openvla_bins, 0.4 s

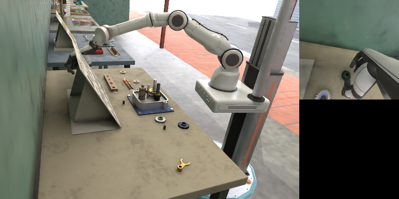R -422 -143 1328, -13 94 32, -98 -17 10, 28, tips 23 32 155, 23 101 156, 9 62 106, -14 57 94, -30 56 85. Base. Camera 534, 9 -89 -45

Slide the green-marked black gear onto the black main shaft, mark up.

127 131 130 128 128 128 52 128 128 128 128 128 128 128 128 128 128 128 128 128 128 128 128 128 128
